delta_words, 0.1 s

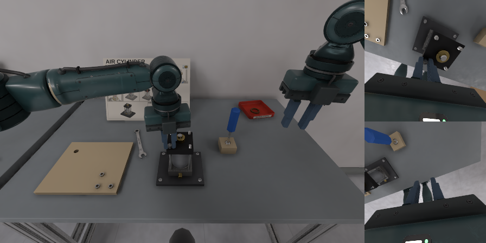R 273 240 304, 0 100 0, 99 0 -17, 28. L -37 335 325, 0 100 0, 99 0 16, 12. Base. Head 0 38. Camera 496, 0 62 79, 100 0 0

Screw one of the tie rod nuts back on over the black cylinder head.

R right 0 L near 1 cw 31 close 12 B500500500 E501499
